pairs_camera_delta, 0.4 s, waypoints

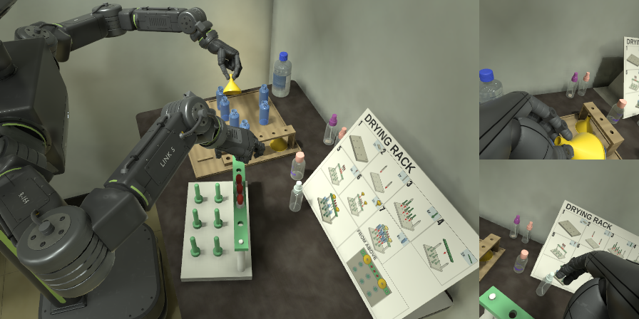R -4 -14 842, -2 46 89, 99 -9 7, 72, tips 12 -3 104, 20 82 105, 5 82 105, -8 34 56, -18 33 50. L -27 -254 1144, 11 99 0, -96 10 -24, 4, tips 13 -31 104, 20 -46 105, 5 -49 106, -8 -36 49, -18 -34 44. Base. Camera 875, -1 -67 -75

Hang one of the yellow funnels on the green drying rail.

R: position x=-8 y=-58 z=+40 rotation rx=+18.9 ry=-2.7 rz=+1.0 grip=-1 thumb thumb_x=+0 thumb_y=+0 thumb_z=+0 index index_x=+0 index_y=+0 index_z=+0 middle middle_x=+0 middle_y=+0 middle_z=+0 ring ring_x=+0 ring_y=+0 ring_z=-1 little little_x=+0 little_y=+0 little_z=+0 | L: position x=-10 y=+16 z=-25 rotation rx=-19.6 ry=+1.1 rz=-1.7 grip=-4 thumb thumb_x=+0 thumb_y=-7 thumb_z=-2 index index_x=-1 index_y=+3 index_z=-1 middle middle_x=+0 middle_y=+5 middle_z=-2 ring ring_x=+0 ring_y=+0 ring_z=+0 little little_x=+0 little_y=+0 little_z=+0 | base forward=+0 left=+0 turn_left=+0.0
